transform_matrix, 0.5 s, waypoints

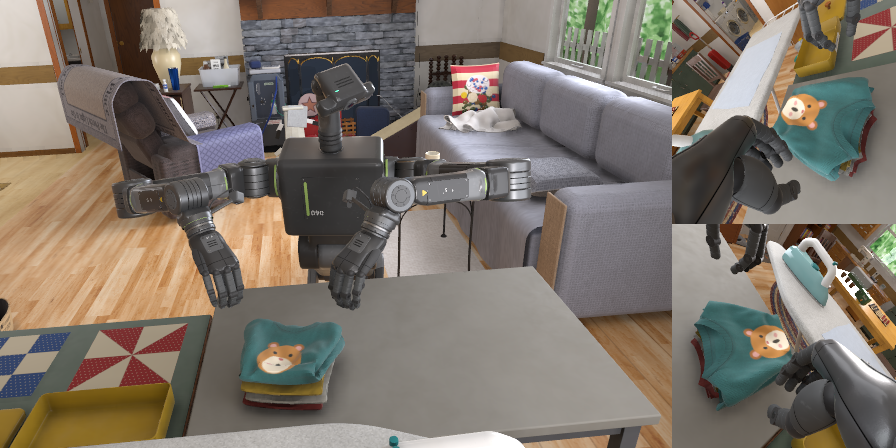R 535 -175 971, 1 2 -100, 75 66 2, 24, tips 15 27 124, 21 66 125, 4 67 126, -13 67 121, -27 69 109. L 534 73 972, 1 -3 -100, -75 66 -2, 24, tips 15 -28 125, 21 -66 125, 4 -66 125, -13 -67 122, -27 -69 110. Base. Camera 1414 139 1547, -90 -9 -42, -8 100 -4
right matrix: -0.658 0.753 0.011 0.535 0.753 0.657 0.025 -0.175 0.011 0.025 -1.000 0.971; gripper: 0.024; thumb: 0.015 0.027 0.124; index: 0.021 0.066 0.125; middle: 0.004 0.067 0.126; ring: -0.013 0.067 0.121; little: -0.027 0.069 0.109
left matrix: -0.665 -0.747 0.008 0.534 -0.747 0.664 -0.026 0.073 0.014 -0.023 -1.000 0.972; gripper: 0.024; thumb: 0.015 -0.028 0.125; index: 0.021 -0.066 0.125; middle: 0.004 -0.066 0.125; ring: -0.013 -0.067 0.122; little: -0.027 -0.069 0.110
base: 0.000 0.000 0.000

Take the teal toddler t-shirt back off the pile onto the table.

right matrix: -0.699 0.715 0.002 0.500 0.715 0.699 -0.003 -0.180 -0.004 -0.001 -1.000 0.971; thumb: 0.015 0.027 0.125; index: 0.021 0.067 0.125; ring: -0.012 0.067 0.122; little: -0.028 0.069 0.109
left matrix: -0.706 -0.709 -0.003 0.500 -0.709 0.706 0.001 0.082 0.001 0.003 -1.000 0.972; thumb: 0.015 -0.027 0.125; middle: 0.004 -0.067 0.125
